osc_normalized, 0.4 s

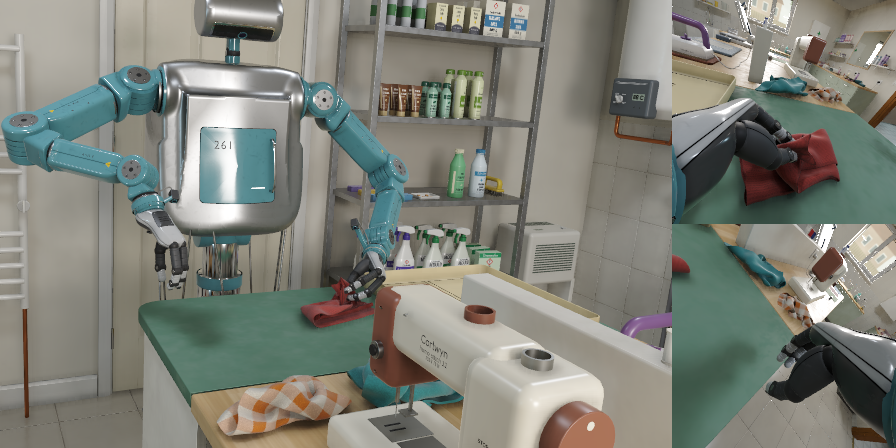R 465 -251 982, 0 0 -100, 96 29 0, 36, tips 15 21 124, 21 72 126, 4 72 126. L 417 183 909, 17 -85 -51, -98 -20 0, 0, tips 13 -34 125, 22 -49 125, 1 -50 126. Base. Camera 1821 -576 1417, -87 44 -21, 44 90 7

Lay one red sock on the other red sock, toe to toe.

[0.000, 0.000, 0.000, 0.000, 0.000, 0.000, 0.26, 0.000, 0.000, 0.000, 0.000, 0.000, 0.000, 0.000, 0.000, 0.000, -0.002, 0.005, -0.009, -0.002, 0.000, 0.004, 1.00, 0.000, 0.000, 0.000, 0.000, 0.000, 0.000, 0.000, 0.000, 0.000, 0.000, 0.000, 0.000]
